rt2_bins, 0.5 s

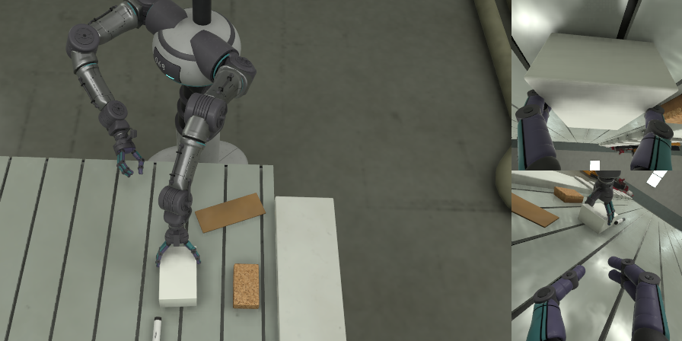R 380 173 79, 33 90 -29, 86 -16 49, 22, tips 0 -17 96, 8 16 96, -8 16 96. L 460 433 43, 33 38 -86, -75 66 0, 83, tips 0 51 95, 8 -49 96, -8 -47 96. Camera 879 985 1447, -44 -36 -82, -70 71 7

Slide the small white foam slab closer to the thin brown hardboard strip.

0 128 128 128 128 128 128 186 128 128 128 128 128 128 128 128 128 104 86 128 128 129 182 31 128 128 128 128 128 128 128 128 128
